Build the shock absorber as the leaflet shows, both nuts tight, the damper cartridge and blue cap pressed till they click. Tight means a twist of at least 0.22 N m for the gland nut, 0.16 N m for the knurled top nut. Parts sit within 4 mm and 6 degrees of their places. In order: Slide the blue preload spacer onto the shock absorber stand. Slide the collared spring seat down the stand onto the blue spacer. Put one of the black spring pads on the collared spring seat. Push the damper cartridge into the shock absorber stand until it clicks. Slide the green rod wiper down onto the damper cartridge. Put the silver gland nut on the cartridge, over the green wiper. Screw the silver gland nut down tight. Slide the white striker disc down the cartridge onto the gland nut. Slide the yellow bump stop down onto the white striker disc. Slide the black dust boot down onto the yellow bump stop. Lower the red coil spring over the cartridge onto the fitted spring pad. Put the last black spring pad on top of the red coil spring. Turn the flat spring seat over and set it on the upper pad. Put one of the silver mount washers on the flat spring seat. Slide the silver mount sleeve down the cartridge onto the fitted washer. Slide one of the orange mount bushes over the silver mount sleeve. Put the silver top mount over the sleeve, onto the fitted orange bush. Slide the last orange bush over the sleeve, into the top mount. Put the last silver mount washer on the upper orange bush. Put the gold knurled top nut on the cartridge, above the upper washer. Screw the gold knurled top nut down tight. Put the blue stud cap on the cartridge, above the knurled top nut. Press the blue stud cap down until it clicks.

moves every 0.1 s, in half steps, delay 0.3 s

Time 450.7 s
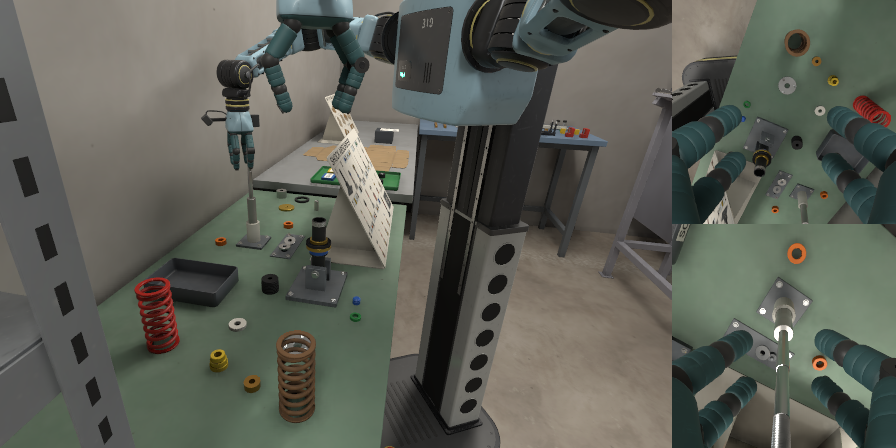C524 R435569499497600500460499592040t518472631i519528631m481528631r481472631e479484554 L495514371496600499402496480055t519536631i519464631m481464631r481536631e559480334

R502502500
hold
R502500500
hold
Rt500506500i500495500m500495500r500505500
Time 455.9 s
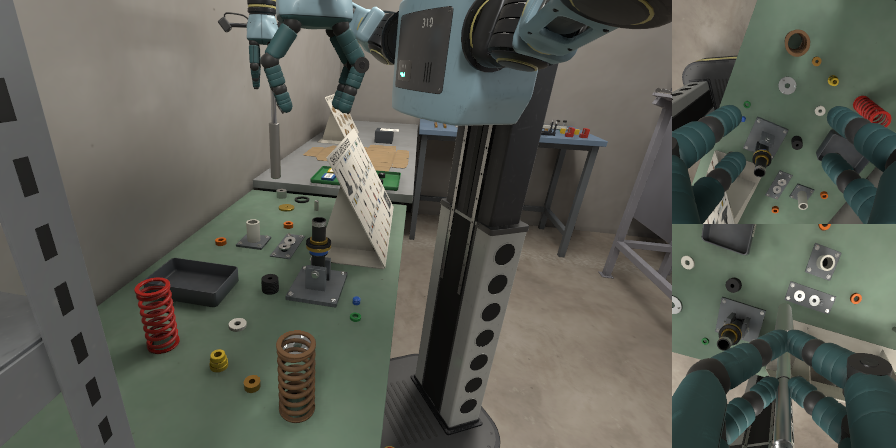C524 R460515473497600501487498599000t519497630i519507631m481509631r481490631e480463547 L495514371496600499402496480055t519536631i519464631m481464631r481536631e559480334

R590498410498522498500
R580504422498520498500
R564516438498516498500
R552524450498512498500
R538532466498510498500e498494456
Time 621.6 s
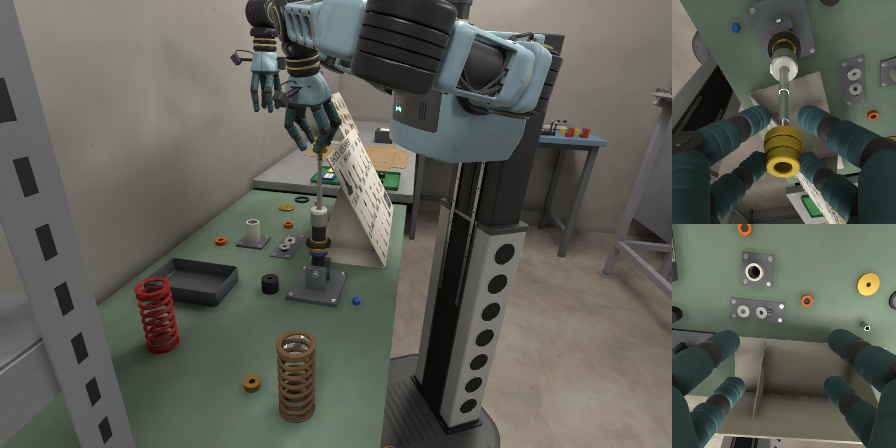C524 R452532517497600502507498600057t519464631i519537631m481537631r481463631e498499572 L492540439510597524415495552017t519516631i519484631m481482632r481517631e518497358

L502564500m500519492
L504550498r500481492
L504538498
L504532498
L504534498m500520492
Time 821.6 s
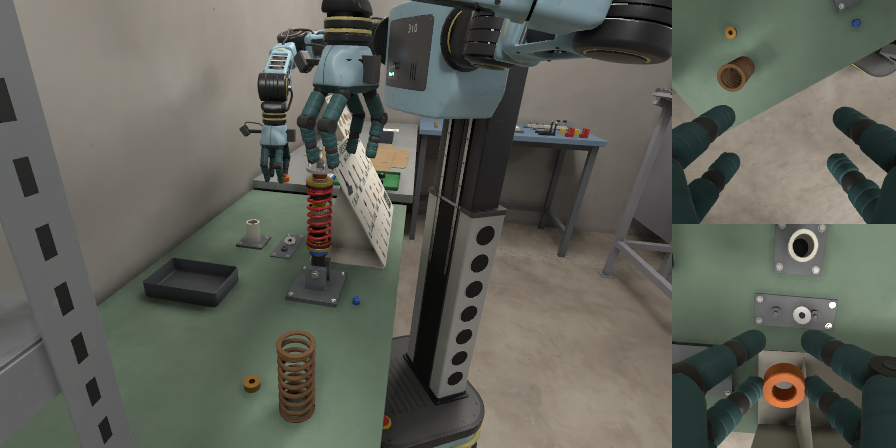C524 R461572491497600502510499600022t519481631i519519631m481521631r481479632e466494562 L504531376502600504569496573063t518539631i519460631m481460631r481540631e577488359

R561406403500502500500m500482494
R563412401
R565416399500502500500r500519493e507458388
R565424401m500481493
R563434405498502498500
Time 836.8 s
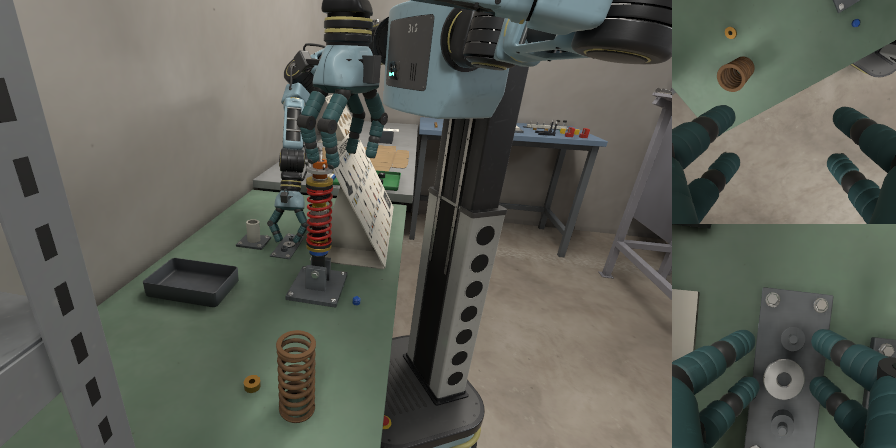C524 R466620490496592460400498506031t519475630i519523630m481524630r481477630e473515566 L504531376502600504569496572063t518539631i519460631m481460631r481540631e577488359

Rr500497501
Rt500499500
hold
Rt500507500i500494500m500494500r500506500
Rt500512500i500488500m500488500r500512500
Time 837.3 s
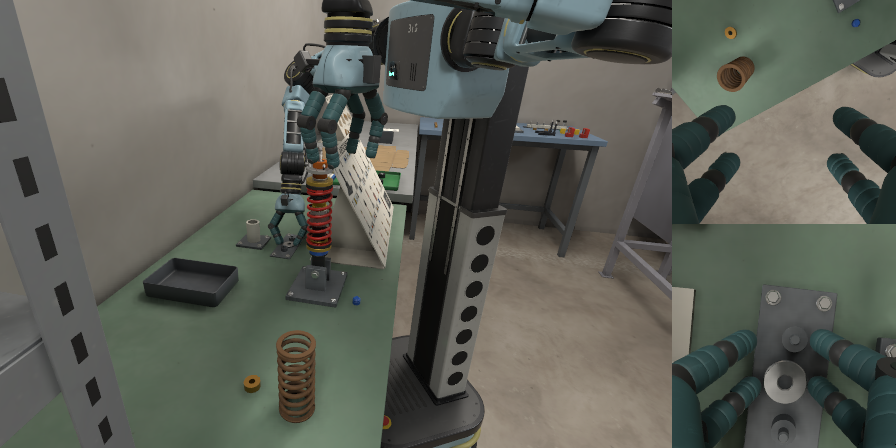C524 R466622490496592460400498506034t519475631i519525631m481525631r481475631e473516565 L504531376502600504569496573063t518539631i519460631m481460631r481540631e577488359

Rt500512500i500488500m500488500r500512500
Rt500506498i500491497m500491497r500509497
Rt500507497i500489496m500488496r500512496
Rt500507498i500489496m500488496r500512496
Rt500506498i500491497m500486495r500514495
Rt500504499i500494498m500485495r500515495
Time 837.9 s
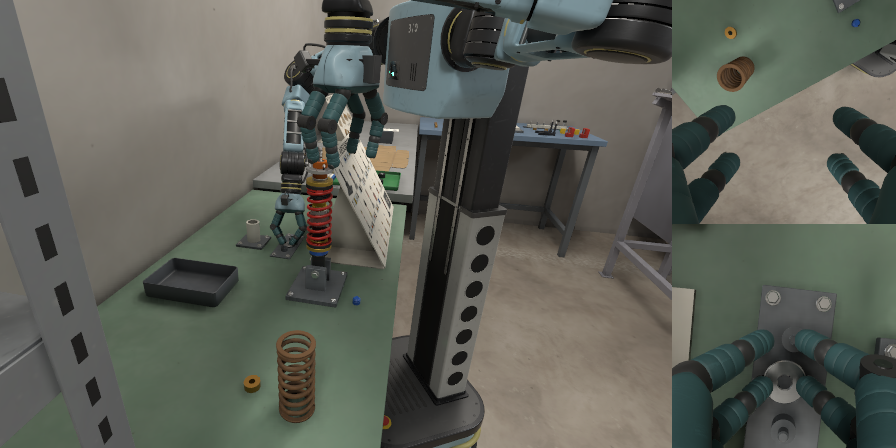C524 R466621490496592460400498506011t519487631i519514631m481516631r481485631e473516565 L504531376502600504569496572063t518539631i519460631m481460631r481540631e577488359

Ri500494498m500484494r500516494
Rt500504498i500494497m500482493r500517493
Rt500505497i500493496m500481492r500519492
Ri500492496m500480492r500520492
R502500502t500505498r500519492
Ri500493497m500481492
R502496500
R502494500t500504498
R502490500i500494497m500482493r500518493
R502486500m500483493r500517493
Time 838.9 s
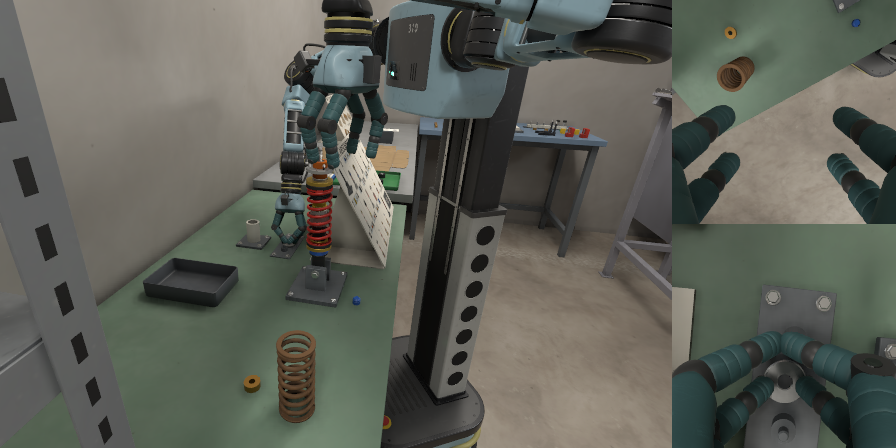C524 R466621490496592460400498507000t519493628i519505628m481516631r481485631e473516565 L504531376502600504569496572063t518539631i519460631m481460631r481540631e577488359

R502482500t500503498i500495497
R502482502t500503499i500495498r500516493
R502482502r500517493
R500486502t500505498i500493497m500481492r500518492
R500490502
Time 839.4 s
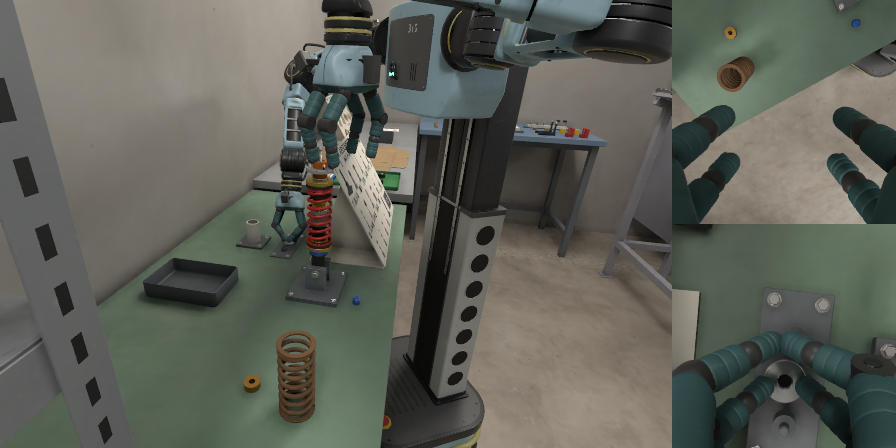C524 R466619490496592460400498507000t519492628i519505627m481516631r481485631e473515566 L504531376502600504569496572063t518539631i519460631m481460631r481540631e577488359

Rt500504499i500494497m500482493
Ri500495497m500483493r500517493
Rr500516493
Rt500503499i500496498m500485494r500515494
Rt500495502i500507503m500496499r500504499
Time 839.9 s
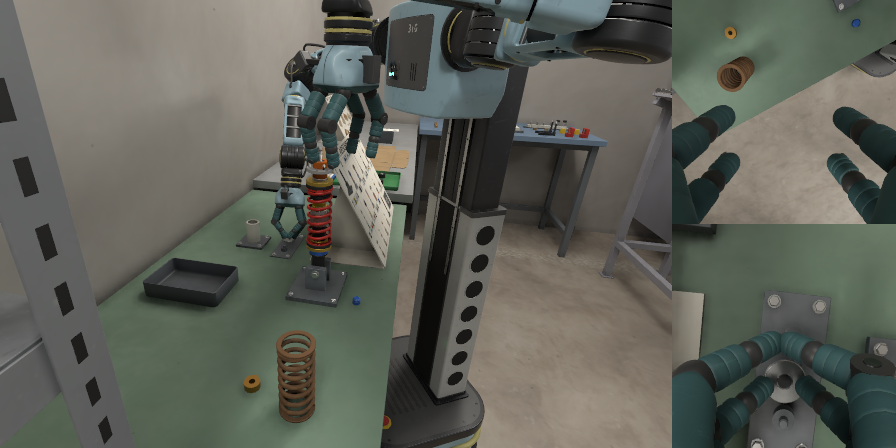C524 R466617490496592460400498507000t519493629i519505628m481516631r481485631e473514567 L504531376502600504569496572063t518539631i519460631m481460631r481540631e577488359

Rm500495499
R502498502i500506503m500494500r500505500
R502494504m500493499r500506499
R502490506
R502488514m500493498r500507498
R504490522m500492498
R504494530r500508497
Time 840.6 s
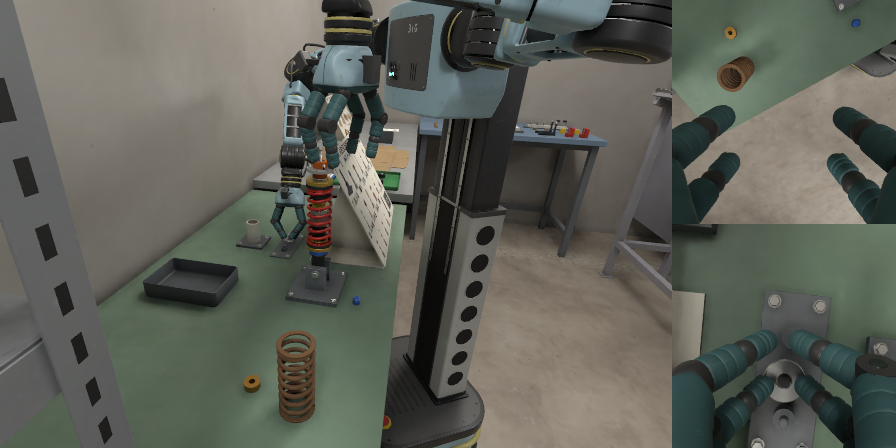C524 R466617490496592460400498507007t519488631i519511631m481515632r481485632e473513567 L504531376502600504569496572063t518539631i519460631m481460631r481540631e577488359

R506496534m500491497r500509497
R506500534r500510496
R504502532m500490496
R504504524r500511496
R502506516m500489495
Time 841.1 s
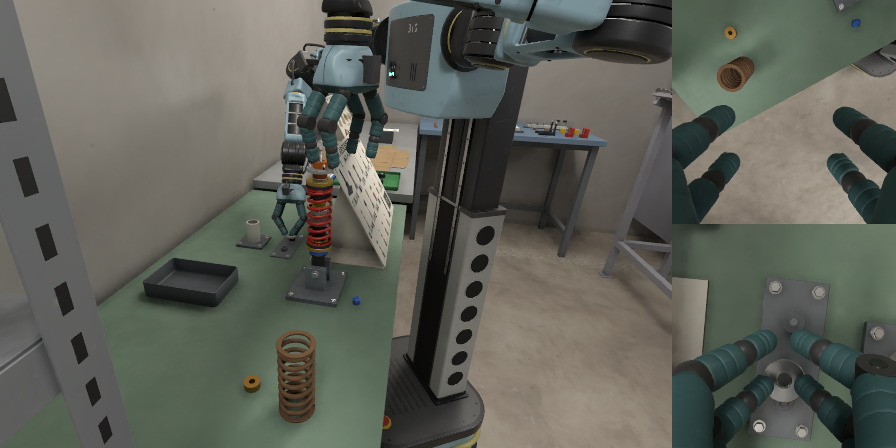C524 R467615494496592460400498506008t519488631i519512631m481515633r481485632e474512571 L504531376502600504569496572063t518539631i519460631m481460631r481540631e577488359

R502506510m500488495r500512495
R502508506
R502508504m500487494r500513494
R502508502r500514494
R502506502m500486494
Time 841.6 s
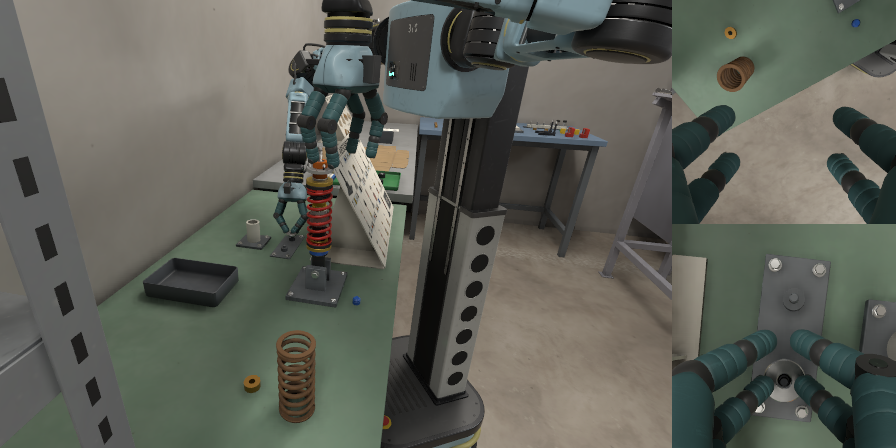C524 R467616499496592460400498506008t519488631i519512631m481515632r481485632e476511574 L504531376502600504569496573063t518539631i519460631m481460631r481540631e577488359

R502506502m500485494r500515494
hold
Rm500484493r500516493
Rm500483493
Rr500517493
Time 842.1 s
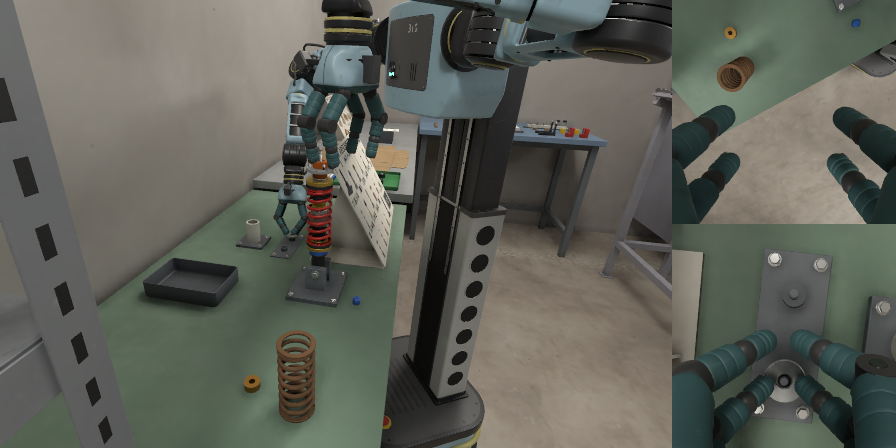C524 R467618499496592460400498506008t519488631i519512631m481515632r481485632e476512573 L504531376502600504569496572063t518539631i519460631m481460631r481540631e577488359

Rm500482492
Rr500518492
Rm500481492r500519492
hold
Rm500480491r500520491
Rm500479491
R502500500m500479490r500521491
Rm500478490
Rr500522490
Rm500477489
Rr500523489
Rm500476489
Rm500476488r500524489
Rm500475488r500524488
Rt500488500i500513500m500487491r500512491
Rt500479500i500521500m500498494r500501494
Rm500501494r500498494
Rm500504497r500496497
Rm500507499r500493499
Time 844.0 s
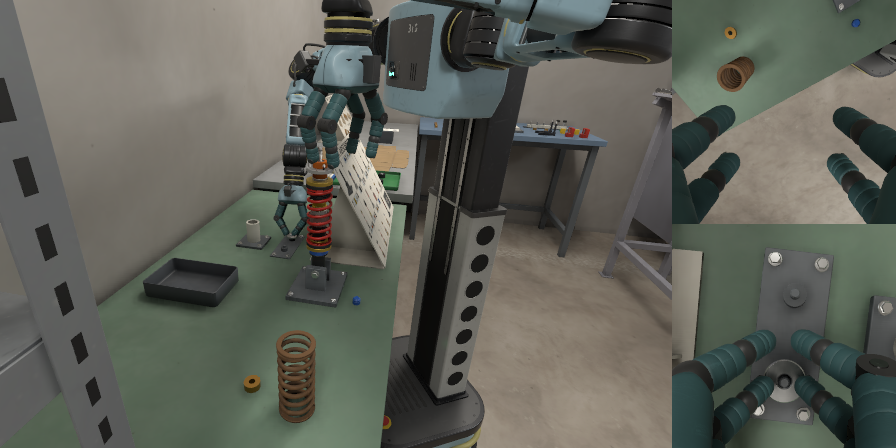C524 R467618499496592460400498506013t519485631i519514631m481515632r481484631e476512573 L504531376502600504569496572063t518539631i519460631m481460631r481540631e577488359

Rm500513503r500488503
Rm500513504r500487504
Rm500511504
R500500500506500500500r500494502
R500500498514500498500
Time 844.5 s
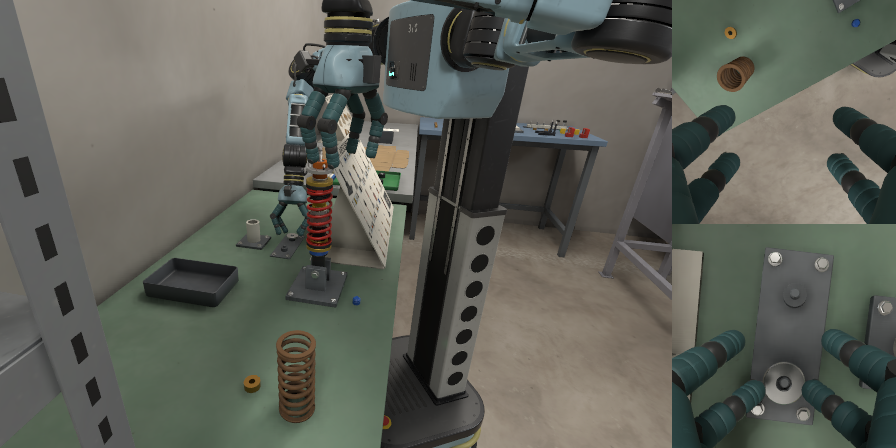C524 R467618499496592460400498506049t519467631i519533631m481522627r481477627e476512573 L504531376502600504569496572063t518539631i519460631m481460631r481540631e577488359

R502502494524500498500
R502502492528500498500
R502502494526500498500
hold
R502500500510500500500
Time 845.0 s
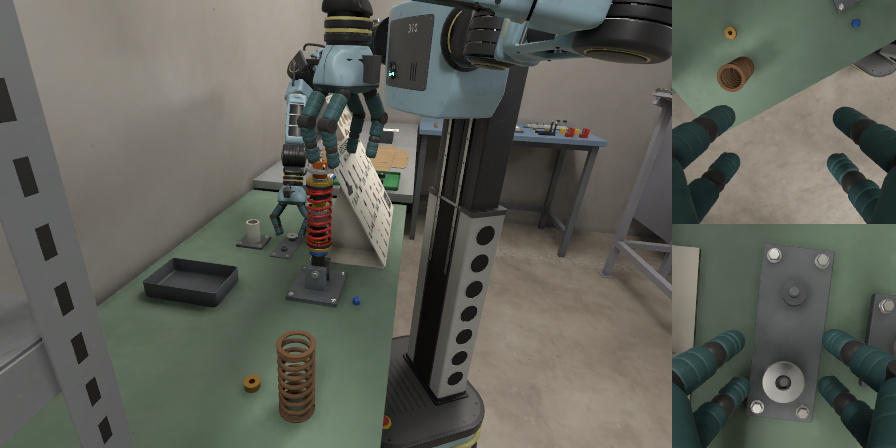C524 R467619499497595468400499506050t519467631i519533631m481533631r481467631e473512569 L504531376502600504569496573063t518539631i519460631m481460631r481540631e577488359

hold
hold
hold
hold
R502510502
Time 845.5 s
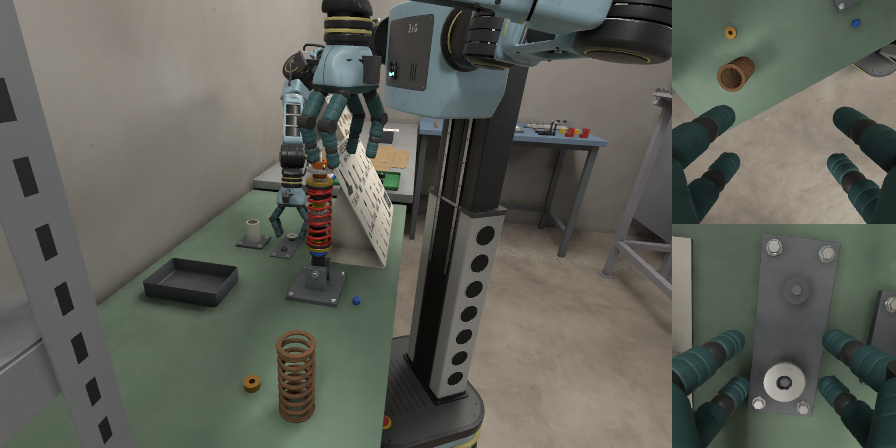C524 R467619498497597477400498506050t519467631i519533631m481533631r481467631e472512566 L504531376502600504569496572063t518539631i519460631m481460631r481540631e577488359

R502520502e496508486
R502522502
hold
hold
hold
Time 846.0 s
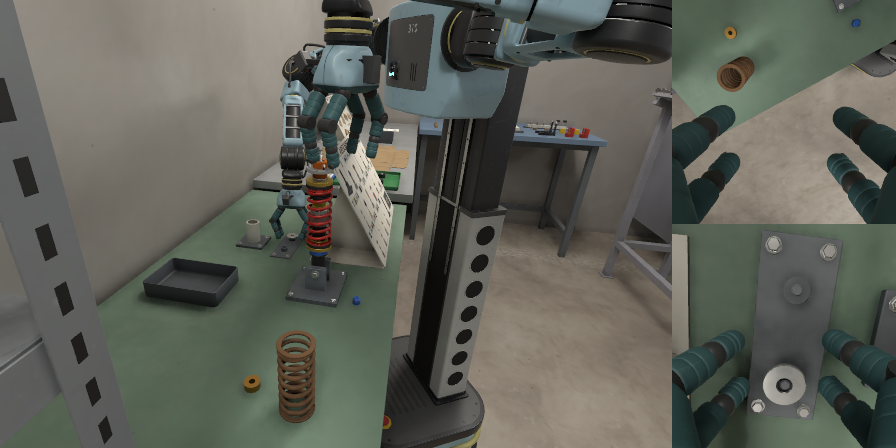C524 R467621498497597477400498506050t519467631i519533631m481533631r481467631e471513564 L504531376502600504569496572063t518539631i519460631m481460631r481540631e577488359

hold
Rt500512500i500488500m500488500r500512500
hold
Rt500512500i500488500m500487500r500512500
Rt500504499i500494498m500493498r500506498
Rt500509497i500485495m500483494r500516495
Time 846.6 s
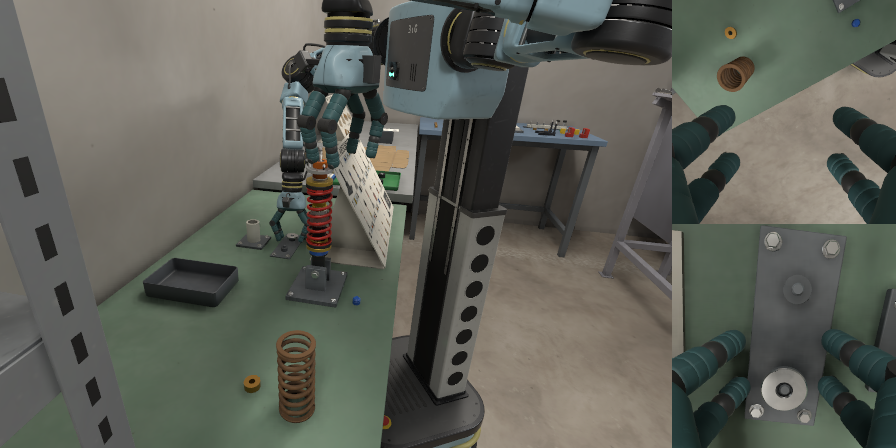C524 R467622498497597477400498506045t519470631i519531631m481531631r481469631e471514564 L504531376502600504569496572063t518539631i519460631m481460631r481540631e577488359

Rt500515493i500475488m500472487r500527488
Rt500516493i500475488m500469485r500531486
Rt500509496i500486493m500471487r500529487
Rt500502499i500496498m500475489r500526489
Rt500500501i500499500m500478491r500522491
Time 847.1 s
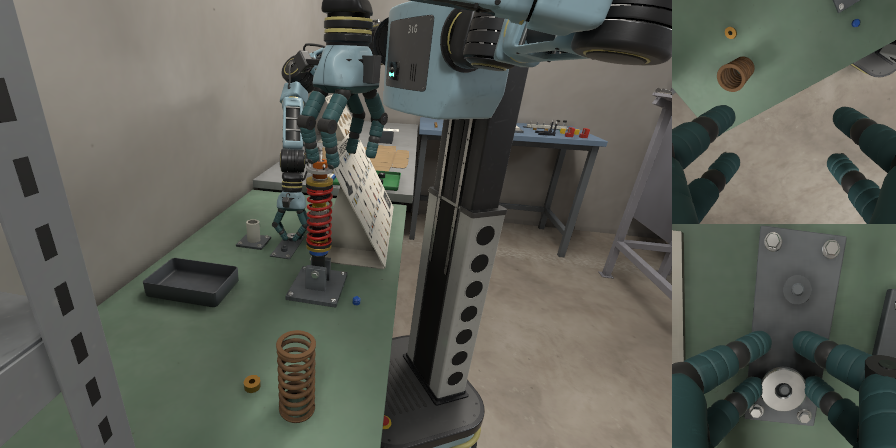C524 R467622498497597477400498506005t519488628i519509627m481521631r481478631e471514564 L504531376502600504569496572063t518539631i519460631m481460631r481540631e577488359

Rt500499501i500501501m500480493r500520493
Rt500499501i500502501m500482493r500519493
Rt500498500i500503501m500483494r500517494
Rt500497501i500504502m500485495r500515495
R502498502i500504502m500486495r500514495
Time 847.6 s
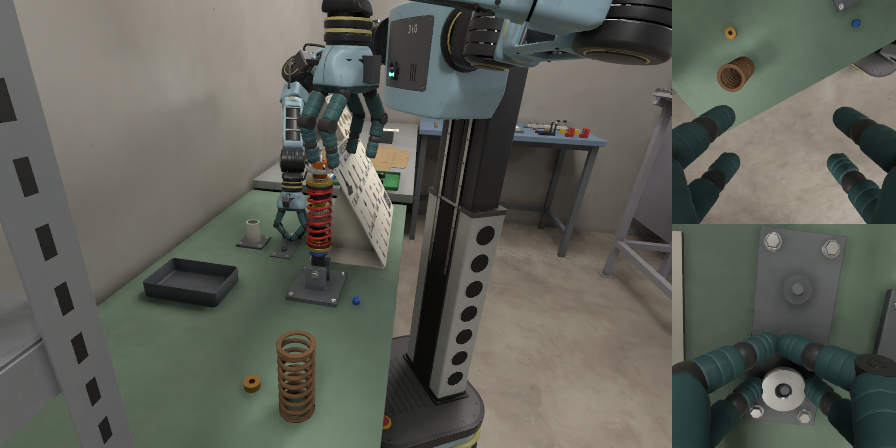C524 R467622498497597477400498506000t519490627i519504625m481521631r481478631e471514564 L504531376502600504569496572063t518539631i519460631m481460631r481540631e577488359

R502496502t500499500i500501500m500484494r500516494
R504494502t500502499i500497498m500481493r500519493
R502490502t500503499i500496498m500480493
R502488502t500504499i500495498m500478492r500521492
R502482502m500478491r500522492
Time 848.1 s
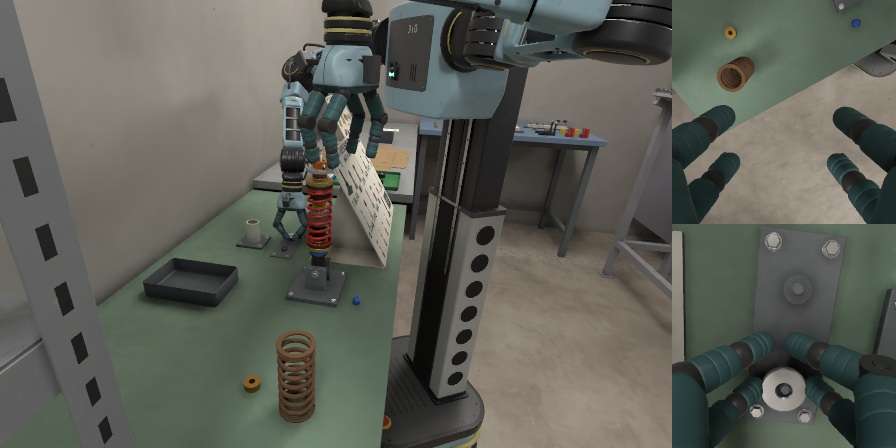C524 R467622498497597477400498506003t519488628i519507626m481522631r481478630e471514564 L504531376502600504569496572063t518539631i519460631m481460631r481540631e577488359

R502478502t500501500i500499500m500479492r500520493
R502470500t500499500i500502501m500482493r500518494
R500472500t500497501i500503502m500484495r500516495
Rt500497501i500504502m500485495r500514496
Rm500486495
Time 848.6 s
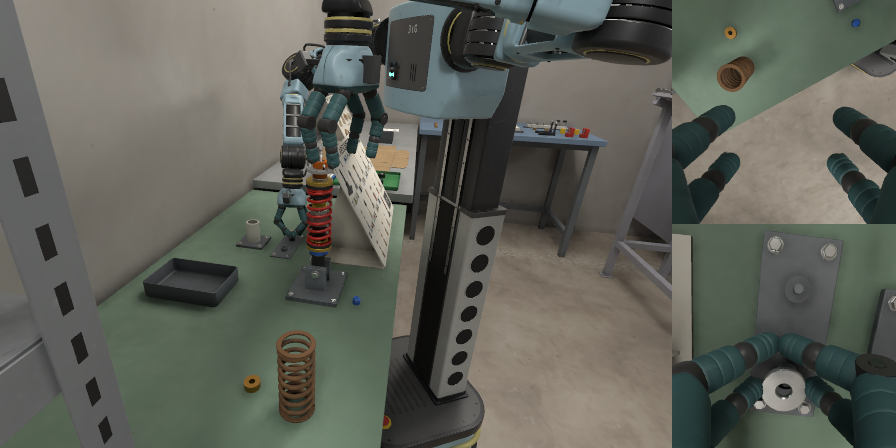C524 R467618498497597477400498506000t519490627i519505625m481521631r481478631e471512566 L504531376502600504569496573063t518539631i519460631m481460631r481540631e577488359

Ri500501500m500485495r500516495
Rt500501499i500499499m500483494r500517494
Ri500498499m500482494r500518494
Rt500502499i500497498m500482493r500519493
R500498500t500502499i500496498m500480492r500521492
R498494498t500502499m500479492
R494488494
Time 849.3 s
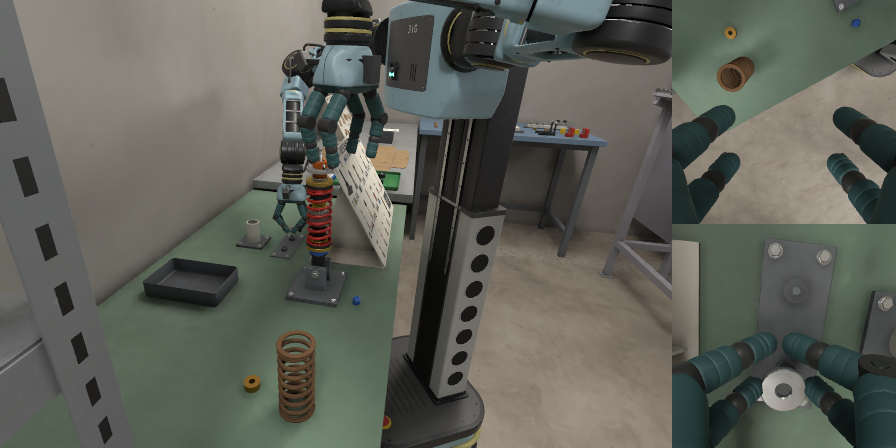C524 R467616498497597477400498506001t519489627i519506625m481521631r481478631e471510566 L504531376502600504569496572063t518539631i519460631m481460631r481540631e577488359

R492482490t500501500i500499500m500480492
R490474486
R488466482r500520493
R486460476500498500500t500500501i500501500m500481493
R484454472500496500500m500482493r500519493
R484448466500494500500t500499501i500501501m500483494r500518494
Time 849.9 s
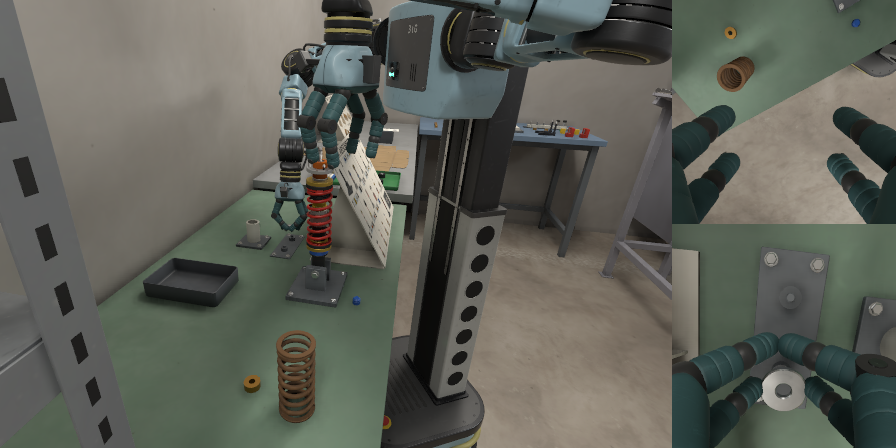C524 R466613496497597477400498506000t519490627i519504625m481521631r481478631e470509566 L504531376502600504569496572063t518539631i519460631m481460631r481540631e577488359

R484442460500492500500t500498500i500502501m500484494r500516494
R485434454500490500500t500497500i500503501m500485495r500515495
R485426448500490500500i500504502m500486496r500514496
R485418442500490500500t500499500i500501500m500485495r500516495e482462470
R485410436500488500500t500504499i500495498m500480492r500521492e480454462
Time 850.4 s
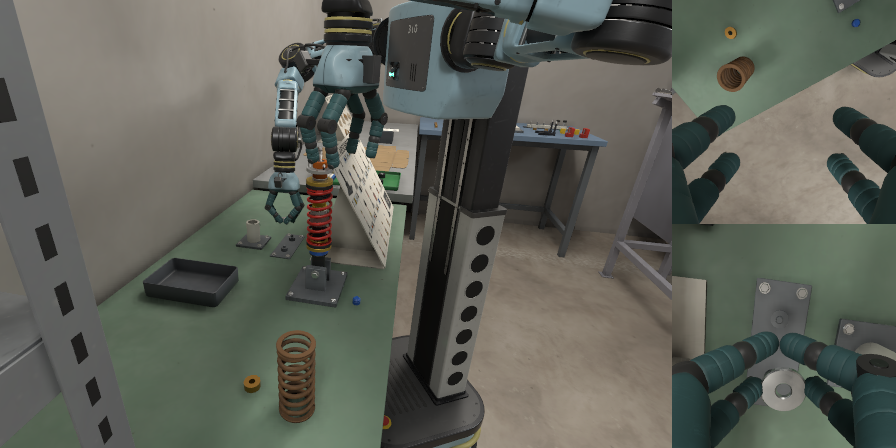C524 R463605491497597477400498504001t519489628i519506626m481521631r481478631e469505564 L504531376502600504569496572063t518539631i519460631m481460631r481540631e577488359

R487402432500488500500t500505498i500493496m500478491r500522491
R487394426500486500500i500494497m500477491r500523491
R491392424500486500500t500501500i500498499m500479492r500521492
R493392422500486500500t500500501i500500501m500480493r500520493
R497392422500486500500t500499501i500501501m500481493r500519494
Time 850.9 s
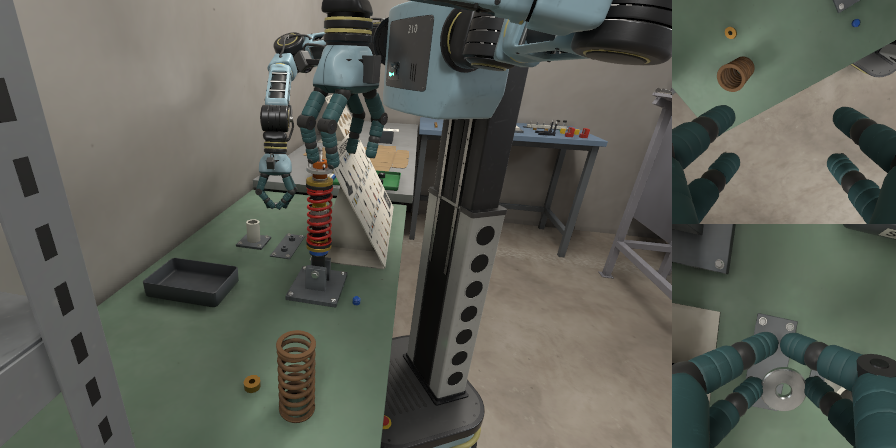C524 R460589479499597477400498496000t519490627i519504625m481521631r481478631e465498558 L504531376502600504569496573063t518539631i519460631m481460631r481540631e577488359

R501392422498486498500t500499500i500502501m500482494r500518494
R503394422498486500500t500498501i500503501m500484495r500516495
R509396424498486500500t500497500i500504501m500486495r500515495
R517402426500486500500t500498500i500503501r500514495
R521408430500488500500t500499500m500485495r500515495
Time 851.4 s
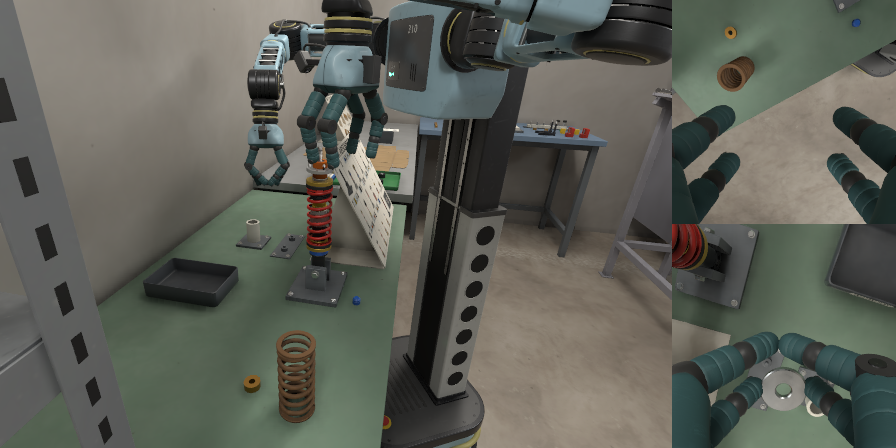C524 R458566461502597477401498486000t519489627i519505625m481521631r481478631e463488546 L504531376502600504569496572063t518539631i519460631m481460631r481540631e577488359

R525416434500488500500t500503499i500495498m500480492r500520492
R527422440498490500500t500506498i500492496m500477490r500523491
R531430448498490500500m500476490r500524490e509468448
R535440452500492500500t500502499i500497498m500477491r500523491
R539450458500492500500t500500501i500499500m500480492r500521492
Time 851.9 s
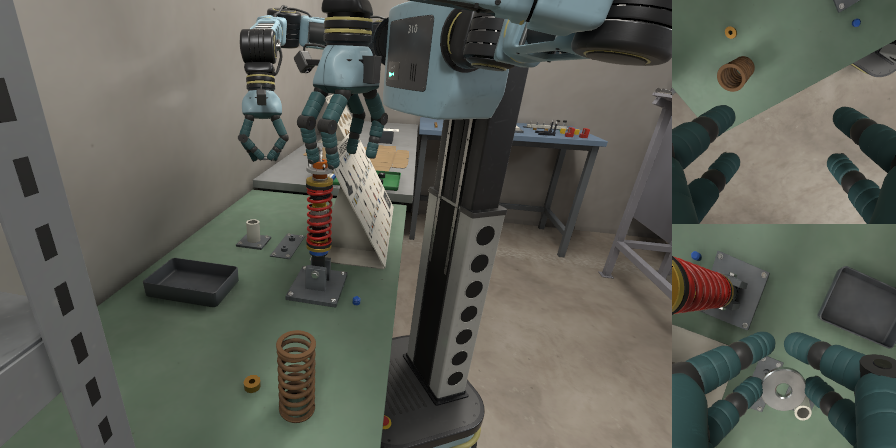C524 R461549448503597477402498478004t519487627i519507626m481521631r481478631e463483536 L504531376502600504569496572063t518539631i519460631m481460631r481540631e577488359

R544458465500492500500t500499501i500501501m500481493r500519493
R550468473498492500500t500498501i500502502m500482494r500518494
R554474479498492500500i500503502m500484495r500516495
R558482485t500498500i500504501m500485495r500515495
R562488489500494500500t500498501m500486495r500514496
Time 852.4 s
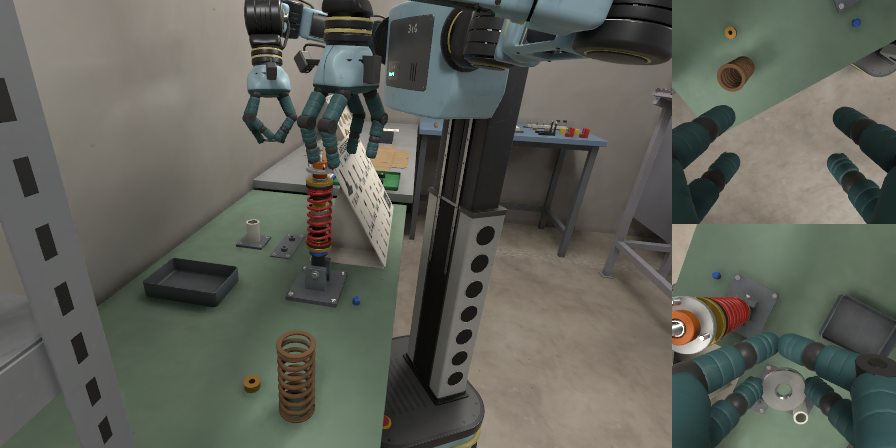C524 R468537437505597478404498472000t519490627i519504625m481521631r481478631e465477526 L504531376502600504569496572063t518539631i519460631m481460631r481540631e577488359

R564496495500494500500
R568504503500492500500t500501500i500498499m500482494r500518494
R564512509500492500500t500503498i500496498m500481493r500519493
R558516511t500503499
R550518513500494498500t500501500i500499500
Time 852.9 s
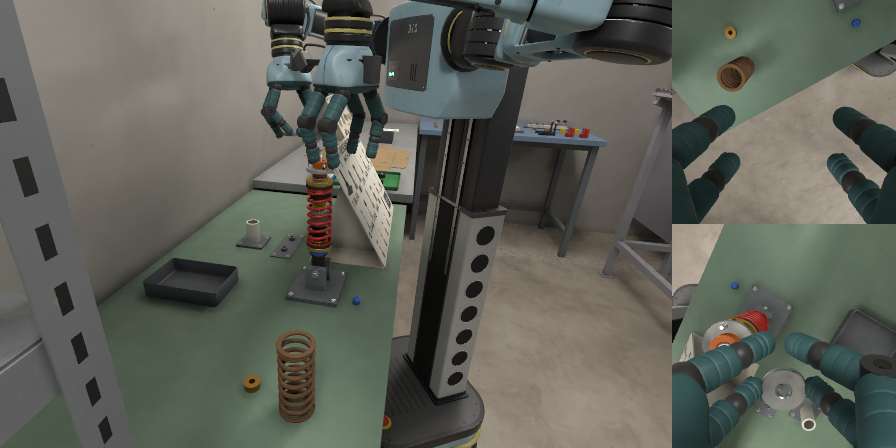C524 R480534434506597478406498467005t519487628i519508626m481521631r481478631e466475522 L504531376502600504569496572063t518539631i519460631m481460631r481540631e577488359

R542518511m500482493
R532514510500496498500t500499500i500501501m500483494r500517494
R526510508500496500500t500498500i500502501m500484495r500516495
R518506506i500503501m500485495r500515495
hold
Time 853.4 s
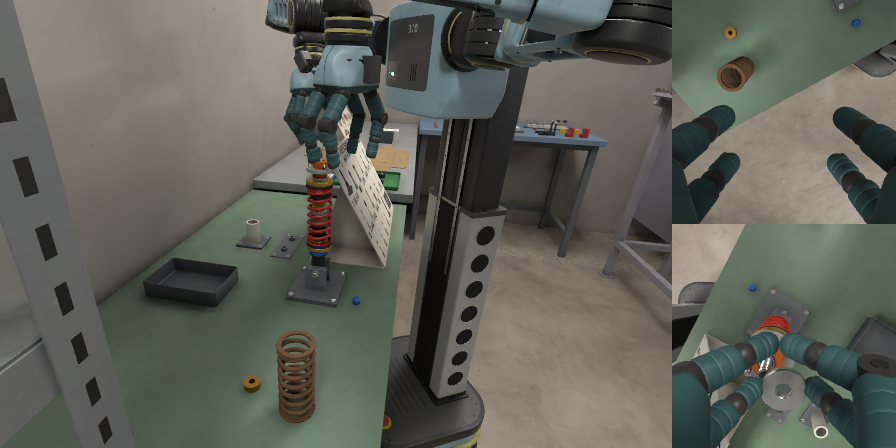C524 R489537435507597478407498464000t519489628i519505625m481521631r481478631e466475521 L504531376502600504569496572063t518539631i519460631m481460631r481540631e577488359

Rt500501500i500499500m500482494r500518494
R502500504t500503499i500495498m500479492r500521492
Rt500504498i500493497m500478491r500522491
Rt500502499i500496498r500521492
Rt500500501i500499500m500480493r500520493
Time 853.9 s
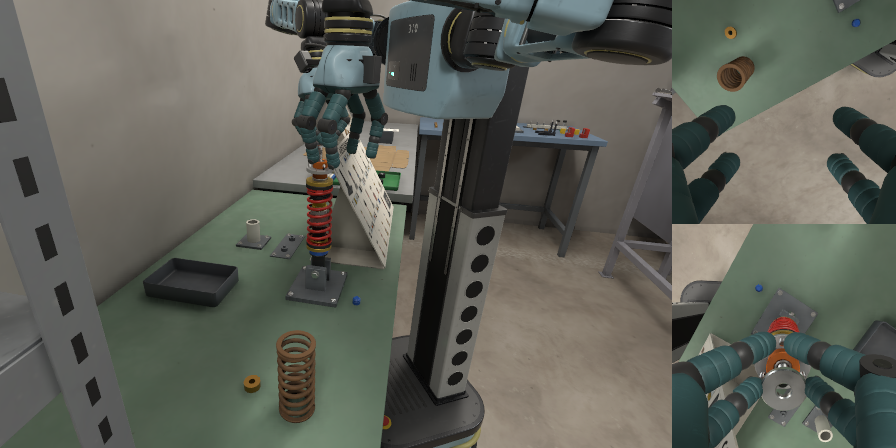C524 R493539436507597478407498462004t519488628i519508626m481521631r481478631e466475521 L504531376502600504569496572063t518539631i519460631m481460631r481540631e577488359

Ri500501500m500481493r500519493
Rt500499501i500502501m500482494r500518494
R502498504t500498500i500503501m500484494r500516495
Rt500497500i500504501m500485495r500514495
Ri500504502m500486496r500513496
Rt500499500i500501501m500484495r500516495
Rt500504499i500494498m500479492r500521492
Rt500505498i500492496m500477491r500523491
hold
Rt500501500i500499499m500480492r500520493
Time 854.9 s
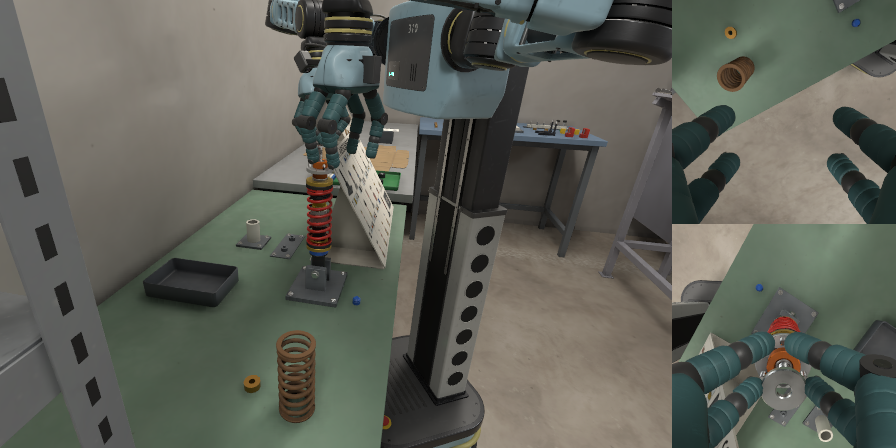C524 R493539436507597478407498462006t519487628i519509627m481522631r481478631e466475521 L504531376502600504569496572063t518539631i519460631m481460631r481540631e577488359

R502504502t500499501i500502501m500481493r500519494
R504508502502500500500m500482494r500518494
R504510502t500499500i500502501m500483494r500517494
R502510502502500502500t500498501i500503501m500484495r500516495
R502510502502500502500i500503501m500485495r500515495
R502512504
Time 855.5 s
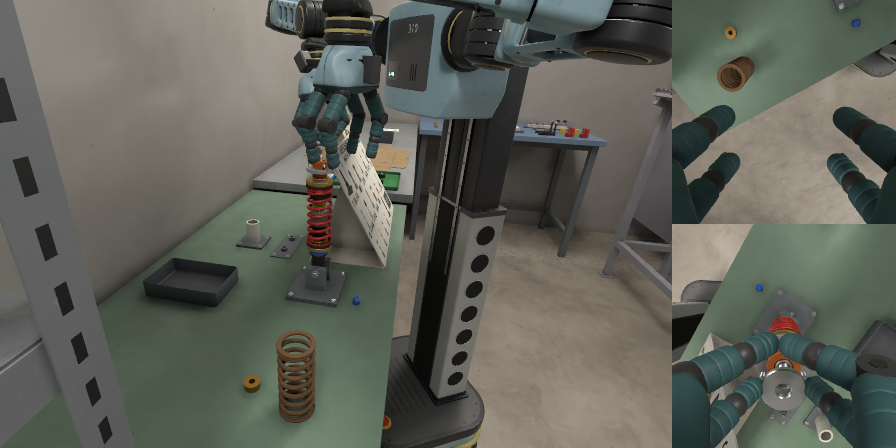C524 R493539436507597478407498462000t519489627i519505625m481521631r481478631e466476520 L504531376502600504569496572063t518539631i519460631m481460631r481540631e577488359

hold
hold
hold
hold
R502512502502500502500
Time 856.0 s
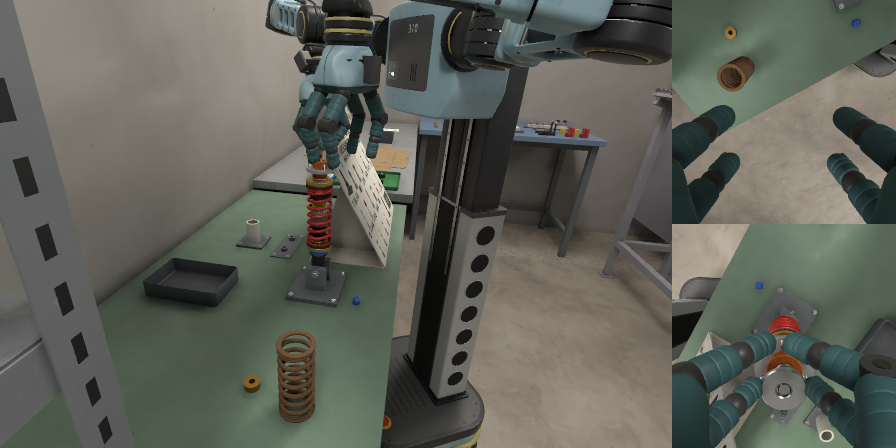C524 R493542436506598480407498462004t519487628i519508626m481521631r481478631e466476519 L504531376502600504569496572063t518539631i519460631m481460631r481540631e577488359

R502524502504500502500r500516495
R502530502506500502500
R502528502
R500520504e504498490
R502510504r500515495e502498496
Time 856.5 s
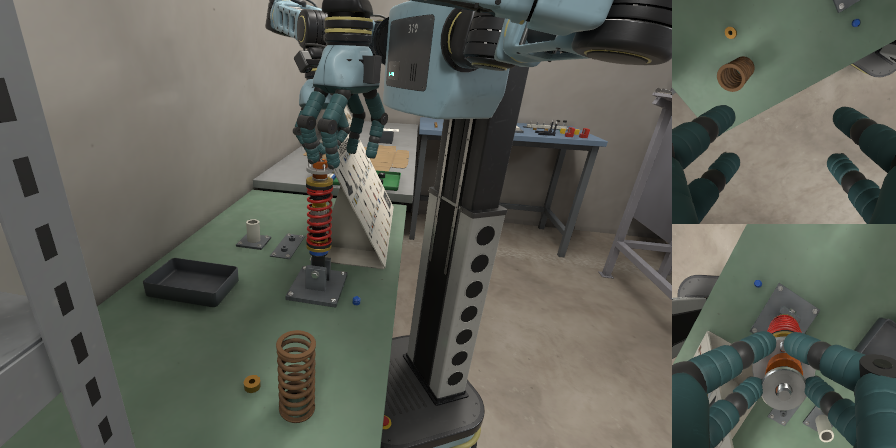C524 R493544436506598481408498462004t519487628i519508626m481521631r481478631e467477518 L504531376502600504569496572063t518539631i519460631m481460631r481540631e577488359

Rt500495501i500506502m500491497r500509497
Rt500486502i500517504m500502499r500498499
Rt500481502i500523504m500510500r500490500
Rt500485502i500519503m500511500r500489501
Rt500492501
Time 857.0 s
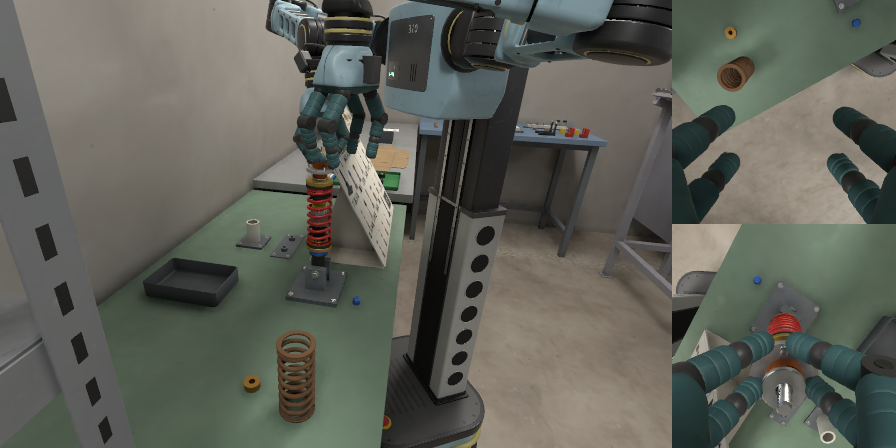C524 R493547436505598483408498462010t519484629i519511627m481522631r481478631e467477517 L504531376502600504569496572063t518539631i519460631m481460631r481540631e577488359

hold
Rm500501500r500499500
hold
Ri500501500
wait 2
R500484504 L492502500
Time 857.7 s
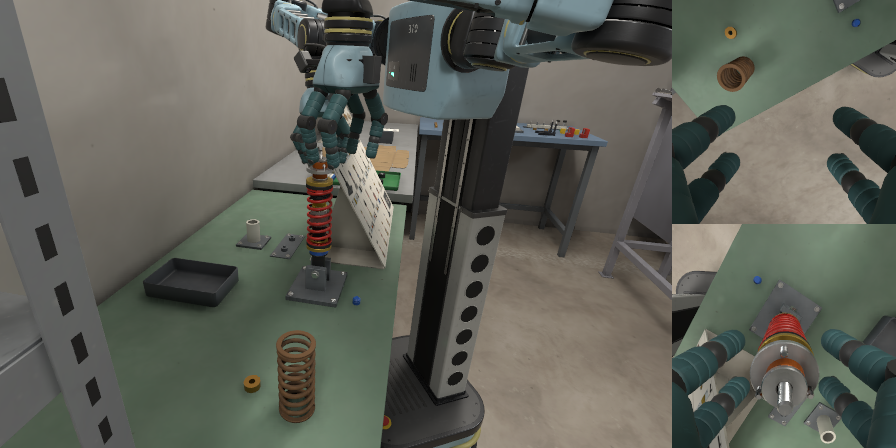C524 R493547436505598483407498462049t519467631i519533631m481533631r481467631e467477517 L504531376502600504569496572063t518539631i519460631m481460631r481540631e577488359

R498466508 L480510496
R488450530502502502500 L464534492500498500500
R473444556502504502500 L452562489498496500500t500494500i500505500m500505500r500494500
R457446587504510502500 L444592487498492500500e452508499
R445454611506514502500 L438612487498490502500i500505500m500505500e444512501
R438462625508516502500 L438624487500488502500t500495500i500505500m500505500r500495500e440516501
R436468631508518500500 L442630487500488502500i500505500m500505500r500495500
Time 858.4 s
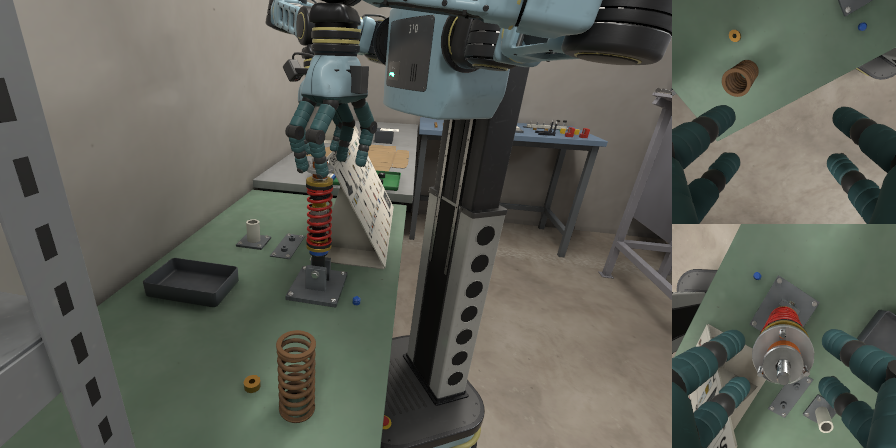C524 R491541439504598483407498463050t519467631i519533631m481533631r481467631e466474521 L500536375503600504568495573061t518538631i519461631m481461631r481539631e573488359

R436474633508518500500 L442632487498488502500t500499500i500502500m500502500r500498500
R436478635508518502500 L442634487498488502500t500496500i500508499m500507499r500493499
R434484637510520502500e526504628 L444636487498488504500t500499500i500503500m500502500r500498500
R432486637510520502500e536504624 L446636485498488504500t500495500i500507499m500507500r500493500
R430488637510520500500 L448636483498488504500t500501501i500498501m500499501r500502501
